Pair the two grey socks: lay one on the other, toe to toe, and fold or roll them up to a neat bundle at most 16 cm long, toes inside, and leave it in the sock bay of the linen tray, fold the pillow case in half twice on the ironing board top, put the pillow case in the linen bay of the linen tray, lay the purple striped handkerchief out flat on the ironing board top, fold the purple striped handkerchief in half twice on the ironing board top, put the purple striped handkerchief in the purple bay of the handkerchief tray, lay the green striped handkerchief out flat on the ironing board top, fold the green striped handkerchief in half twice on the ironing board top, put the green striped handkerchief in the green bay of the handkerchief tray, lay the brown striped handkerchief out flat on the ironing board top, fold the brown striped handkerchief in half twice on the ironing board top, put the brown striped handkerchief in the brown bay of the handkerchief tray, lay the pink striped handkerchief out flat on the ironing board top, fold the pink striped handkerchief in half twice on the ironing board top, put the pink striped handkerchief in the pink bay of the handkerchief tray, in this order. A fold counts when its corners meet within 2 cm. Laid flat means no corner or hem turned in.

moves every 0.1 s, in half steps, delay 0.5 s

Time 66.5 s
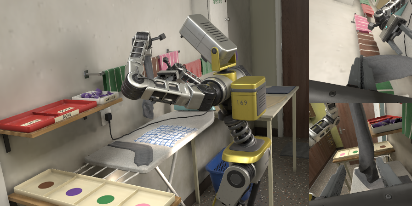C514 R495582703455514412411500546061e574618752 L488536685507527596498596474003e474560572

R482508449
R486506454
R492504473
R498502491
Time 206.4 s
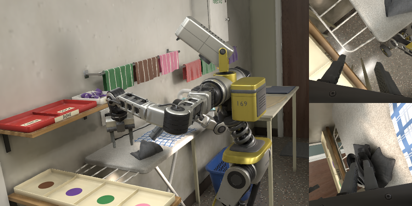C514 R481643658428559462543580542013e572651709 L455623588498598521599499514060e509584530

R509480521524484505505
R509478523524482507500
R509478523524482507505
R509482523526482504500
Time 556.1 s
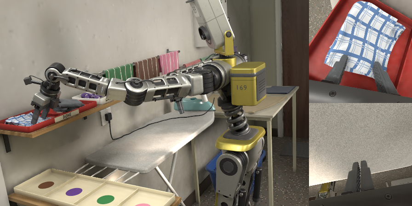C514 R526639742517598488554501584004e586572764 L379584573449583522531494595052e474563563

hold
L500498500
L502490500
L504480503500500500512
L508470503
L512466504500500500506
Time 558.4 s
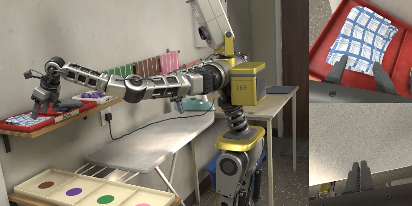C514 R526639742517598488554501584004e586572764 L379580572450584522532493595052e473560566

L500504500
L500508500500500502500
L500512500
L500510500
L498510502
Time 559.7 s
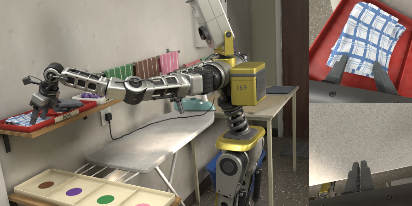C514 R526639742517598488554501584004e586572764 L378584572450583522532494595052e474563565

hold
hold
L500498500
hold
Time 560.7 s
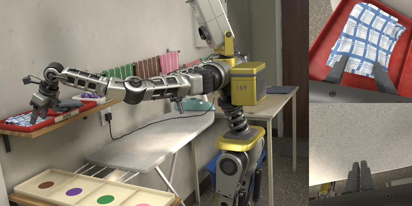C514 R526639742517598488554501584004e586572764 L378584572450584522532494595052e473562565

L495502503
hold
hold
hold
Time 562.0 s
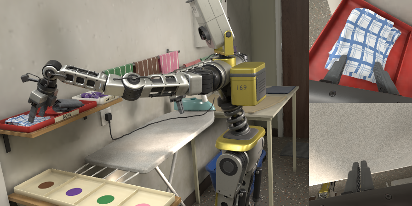C514 R526639742517598488554501584004e586572764 L377580574450584522532494595059e472559569

L502500500500500500504
hold
L500500500
hold
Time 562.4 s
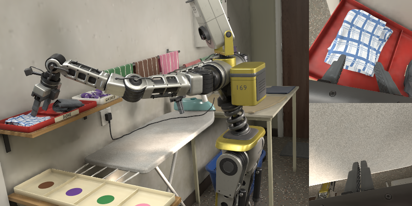C514 R526639742517598488554501584004e586572764 L381576575450584522532494595059e474561564

L500500500500500500504
L500500500500500500504
L500500500500500500497
hold
hold
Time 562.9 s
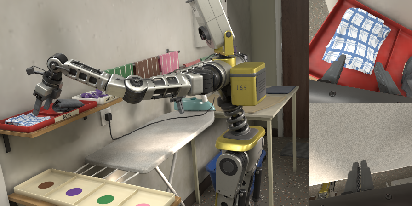C514 R526639742517598488554501584004e586572764 L381576576450584522532494595059e474561564

L511490510498508502500
L523478522493516503495
L535470534489522504500
L542466541487528506497
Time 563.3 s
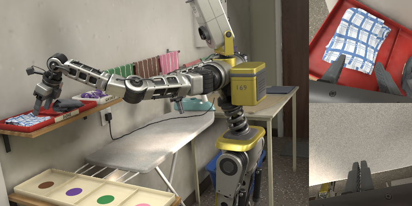C514 R526639742517598488554501584004e586572764 L381576576450584522532494595060e474561564

L542466543487530508500
L540468542487530506500
L538474544487530506500
L538480544489530506496
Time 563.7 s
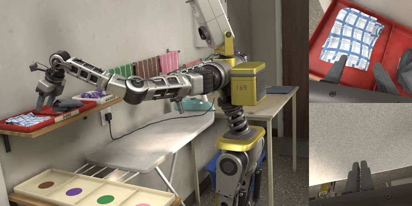C514 R526639742517598488554501584004e586572764 L386572580450583523542500591055e476562561

L536486542487530506500
L533486539487530508500
L532486541487532508500
L530488541487532506497e500492500
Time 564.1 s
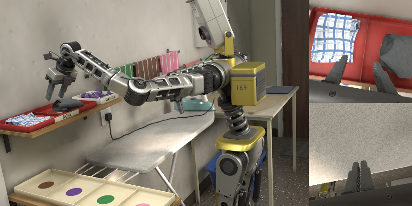C514 R526639742517598488554501584004e586572764 L395565590451583526561512578052e477562558

L528490541487530506507
L527492538487530506500
L527494538487530506500
L528492541487530508500
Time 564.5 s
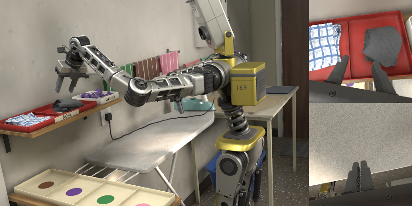C514 R526639742517598488554501584004e586572764 L403562599452583529576523560048e478563557

L528492541487530508500
L524494540487530506496
L524496540487530506500
L526498542487530506500
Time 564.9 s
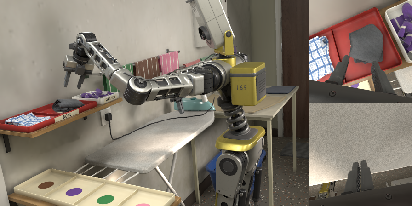C514 R526639742517598488554501584004e586572764 L409560608455584531587533538045e477562559

L529498547487530508500
L529498549487530508500
L529500551487530506500
L531500551487530506497
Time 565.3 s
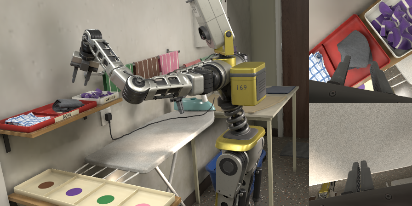C514 R526639742517598488554501584004e586572764 L415558617457585532590540513041e476561561

L531502553487530506500
L530504557487530508500e490492527
L528506559487530508500
L526506558487530506500
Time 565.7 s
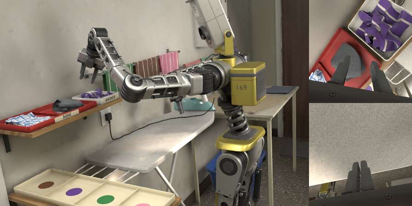C514 R526639742517598488554501584004e586572764 L421558628460586533588546488041e473560566

L524508558487530506500
L522510556489528506503
L518508545491522507500
L514506530493516505495
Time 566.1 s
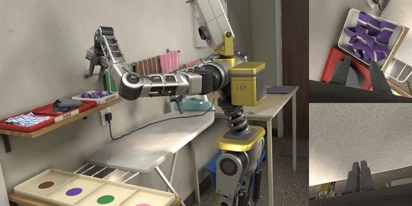C514 R526639742517598488554501584004e586573764 L428559640463587533580548463038e471559572

L508502515
hold
hold
hold
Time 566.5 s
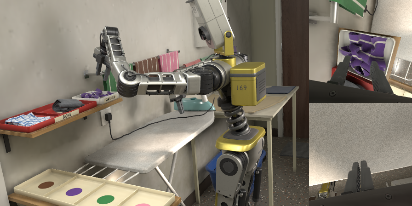C514 R526639742517598488554501584004e586572764 L433561652465588532568547443041e468558581

hold
hold
L502508498495498493503e500490502
L504516499490494488495
L506524501486492484500e500482516
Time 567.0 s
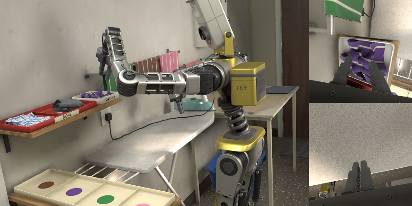C514 R526639742517598488554501584004e586572764 L434561654465588532565547441036e468558582

L510530501483490477497e499478520
L510532501481490477500e500478524
L512534502481490477500e500482524
L512532502483488477500e500484526
L510528499483488477496e500484526
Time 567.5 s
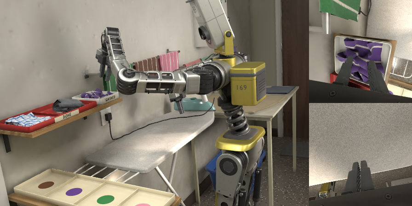C514 R526639742517598488554501584004e586572764 L435564654472593525571538440031e468555584

L508522499487492482500
L506516499492494489500e500490514
L502508498495498493500
L500500500498500498500
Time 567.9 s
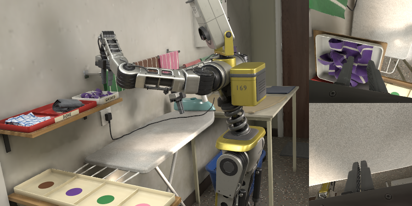C514 R526639742517598488554501584004e586573764 L437572654488599510581516443028e468551589

hold
hold
L502508498500500500503
L502514498500500500497e501500490
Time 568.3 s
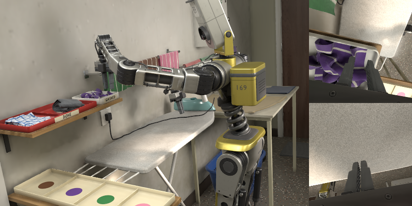C514 R526639742517598488554501584004e586572764 L438575654497600502584503446024e468549593

L502520498
L502522498e501500490
L502520498
L500514498
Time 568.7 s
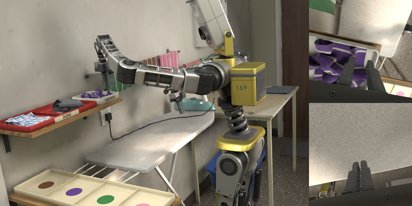C514 R526639742517598488554501584004e586572764 L439576654498600502584503446027e468549593

hold
hold
hold
L500504500498498498500
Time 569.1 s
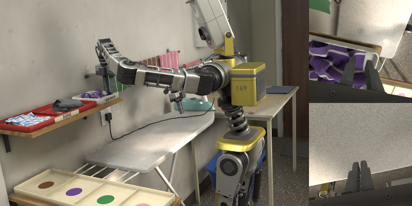C514 R526639742517598488554501584004e586573764 L439580653498600502584503446021e468550590

L502508500
L502510500
L500510500
L500510500
L500510500
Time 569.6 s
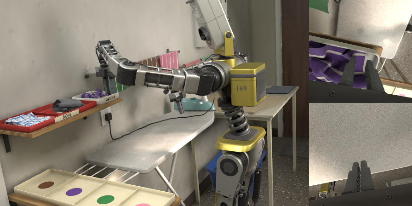C514 R526639742517598488554501584004e586573764 L439581653498600502584503446021e468550590

L500508500
L500508500
L500508500
L500508502
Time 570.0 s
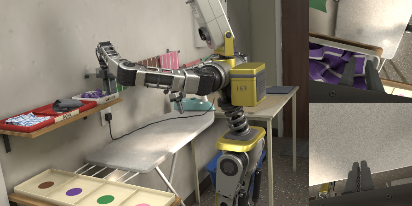C514 R526639742517598488554501584004e586573764 L439583653499600501585502447021e468551590

hold
hold
L500500500
hold
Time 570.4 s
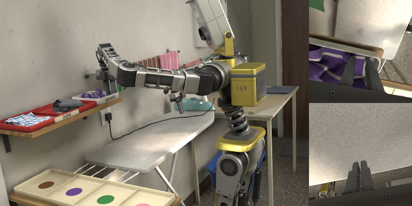C514 R526639742517598488554501584004e586573764 L439585653499600501585502447021e468552590

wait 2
L500502500
L500504500
hold
L500504500
L500504500498500498494
L498506502
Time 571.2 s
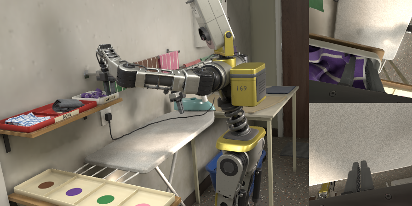C514 R526639742517598488554501584004e586573764 L439586653499600501585502447021e468552590

L496506501500500500494
L495506503500500500500
L493506503500500500497
hold
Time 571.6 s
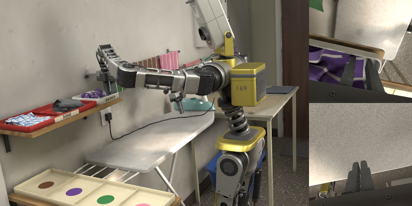C514 R526639742517598488554501584004e586573764 L439586653499600501585501447015e468552590

L496506501
L493506503
hold
hold
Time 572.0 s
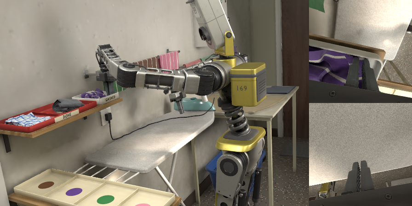C514 R526639742517598488554501584004e586573764 L438586654499600501585502447000e468552591

hold
hold
L498500502
L498490500
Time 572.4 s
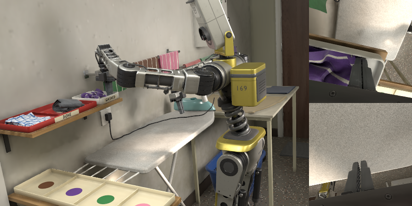C514 R526639741517598488554501584004e586573764 L438586654499600501585502447000e468552591

L498478500
L500470502500502500500e503474507
L500476500
L500484500e504480503
hold
L500496500
hold
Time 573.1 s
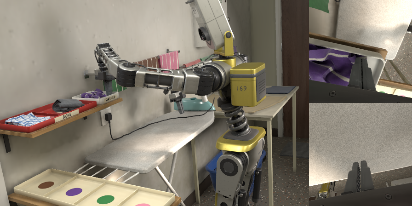C514 R526639742517598488554501584004e586572764 L438583654499600501585501447000e468550592

hold
L498500502500500500510
L493500503500500500529
L491500505
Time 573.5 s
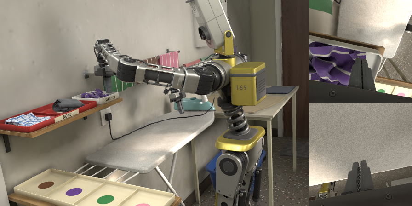C514 R526639742517598488554501584004e586572764 L438580654499600501584501446000e469547592

L491500505500498500509
L493500505
L495500503500500502500
hold
hold
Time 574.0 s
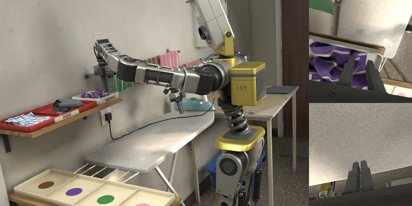C514 R526639742517598488554501584004e586572764 L437580655499600501584501446029e469547593

hold
L500502502
L502508502
L502512500
